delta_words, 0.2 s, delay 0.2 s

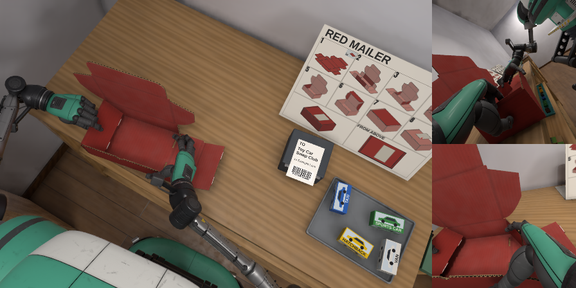R -135 908 293, -65 64 42, 55 1 83, 96, tips 15 -21 117, 24 112 120, 2 127 114, -13 120 113, -28 111 98. L -331 903 374, 59 78 -18, -75 62 24, 16, tips 15 -24 124, 15 -66 124, 6 -44 70, -10 -41 63, -21 -40 57. Base. Camera 960, 1 94 34, 100 -2 0

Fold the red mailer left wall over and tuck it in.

R left 1 tipaway 0t500500500i498503498m502491503r500500500l500500500 L right 2 down 20 near 2 tipleft 2 close 15t500498500i500503500m500500502r500500500l500500500 B500500500
